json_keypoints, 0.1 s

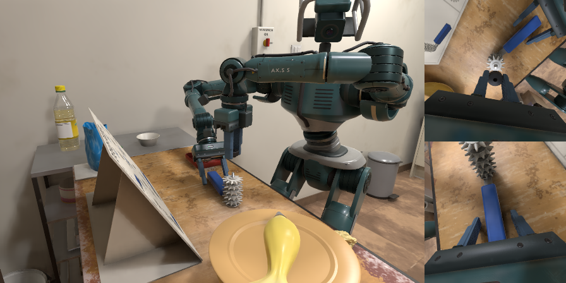R 443 -112 17, 26 59 -77, 92 -40 0, 66. L 495 10 159, 0 0 -100, -99 -17 0, 28. Base. Camera 992 469 414, -64 -70 -32, -74 68 0
{"right": {"points": [411.9, -182.5, 108.7, 403.5, -95.0, 16.5, 482.1, -129.2, 16.7]}, "left": {"points": [495.7, 10.6, 278.9, 471.8, 6.2, 159.0, 519.0, 14.2, 158.8]}, "base": [0.0, 0.0, 0.000]}

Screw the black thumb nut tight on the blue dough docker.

{"right": {"points": [410.7, -181.9, 108.7, 420.6, -102.3, 16.6, 462.5, -120.5, 16.7]}, "left": {"points": [495.7, 10.8, 279.0, 485.6, 8.7, 159.1, 505.3, 12.0, 159.0]}}
